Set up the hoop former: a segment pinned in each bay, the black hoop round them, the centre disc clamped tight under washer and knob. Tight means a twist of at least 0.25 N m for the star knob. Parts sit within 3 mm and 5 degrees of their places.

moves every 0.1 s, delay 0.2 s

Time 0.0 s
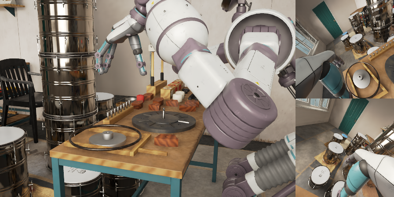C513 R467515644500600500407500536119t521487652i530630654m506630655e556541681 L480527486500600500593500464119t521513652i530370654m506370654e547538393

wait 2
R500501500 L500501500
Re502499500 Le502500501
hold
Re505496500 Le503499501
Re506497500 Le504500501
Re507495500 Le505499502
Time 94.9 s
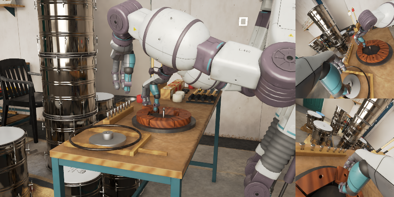C513 R506582579500600500447500585045t521525653i530591654m506591654e624557599 L480542492500600500533500405050t521477653i529407654m506407654e576521410

R500504500
R500504500
R501503499
hold
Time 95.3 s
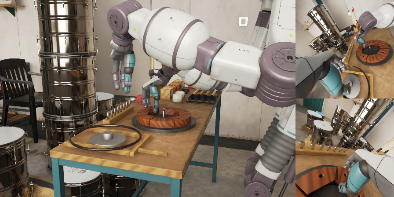C513 R506584579500600500447500585045t521525653i530591654m506591654e625557599 L480542492500600500533500405050t521477653i529407654m506407654e576521410

R502500497
hold
R501500497
hold
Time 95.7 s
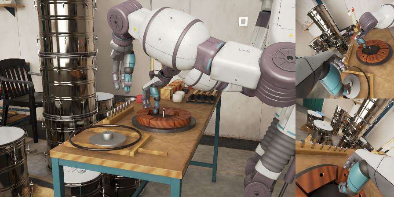C513 R506585579500600500447500585045t521525653i530591654m506591654e625557599 L480542492500600500533500405050t521477653i529407654m506407654e576521410

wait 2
Rt500511498i500492499m500496499
Rt500501500i500500501m500499500
Rt500499500i500501500m500501500
hold
Rt500499500i500501499m500501500
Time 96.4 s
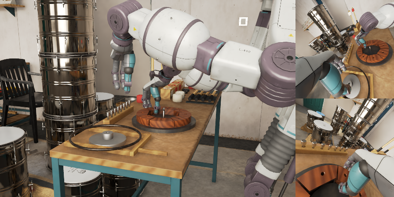C513 R506585578500600500447500585047t521524653i530591655m506591654e625557598 L480542492500600500533500405050t521477653i529407654m506407654e576521410

Rm500501500
Rt500496500i500505500m500505500
Rt500491500i500508500m500509500
Ri500508500m500509500
Rt500495500
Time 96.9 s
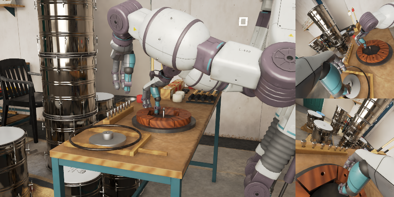C513 R506585578500600500447500585052t521521653i530594654m506593654e625557598 L480542492500600500533500405050t521477653i529407654m506407654e576521410

hold
Ri500501500
R500497500
R500492500
